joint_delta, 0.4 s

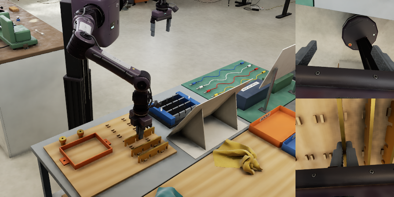R joints 94 73 -122 86 -62 3 -130, 432 -484 61, 0 0 -100, 80 -60 0, 6. L joints 142 22 -111 114 -70 43 150, 387 48 378, 0 1 -100, -51 -86 -1, 110. Torso joints 841. Base. Camera 722 -1591 962, -20 83 -52, 97 26 5

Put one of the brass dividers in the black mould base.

R532517517518452497498494 L500500500499500500500500 B500500500
